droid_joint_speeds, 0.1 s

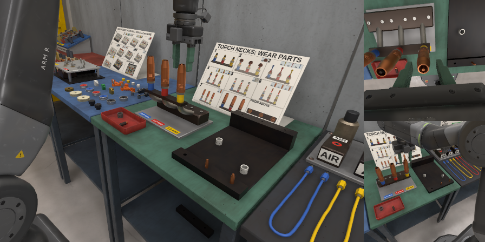R joints -14 36 55 0 89 21, 632 78 230, 0 0 -100, -13 -99 0, 46. Torso joints 413. Base. Camera 56 -346 390, 73 52 -45, 60 -80 5

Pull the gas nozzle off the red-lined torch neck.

[-0.16, 0.04, -0.40, 0.00, 0.37, 0.16, 0.57, 0.000, 0.000, 0.000, 0.00]
